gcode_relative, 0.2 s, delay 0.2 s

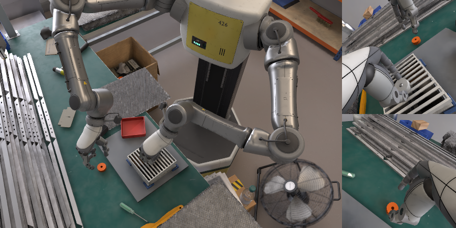R 707 -138 79, 5 27 -96, 98 -17 0, 33, tips 13 17 134, 16 85 135, 7 47 80, -11 43 71. L 592 15 73, 0 0 -100, -93 37 0, 16, tips 15 -27 134, 16 -72 135, 7 -47 72, -11 -44 65. Base. Camera 977 303 1026, -51 -28 -82, -51 86 2

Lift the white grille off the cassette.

T1 G91 G1 X-4.3 Y3.6 Z3.0 A0.7 B-0.3 C-0.2 S32.9
T2 G91 G1 X-0.4 Y7.5 Z25.9 A0.0 B0.0 C0.0 S0.6
T2 M100 (middle) 0.0 -0.5 -1.0
